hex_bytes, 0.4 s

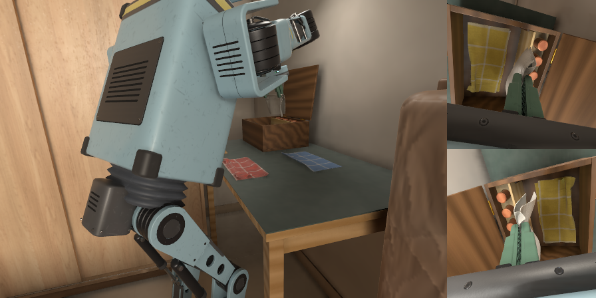R 270 37 1154, 26 96 7, -94 26 -23, 2. L 230 40 1314, 26 96 6, 94 -27 23, 3. Base. Camera 1073, -1 24 97, 100 6 0

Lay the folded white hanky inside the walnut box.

80780984F80A7FB801FFF7F77F48537DD7F1807F27800800800
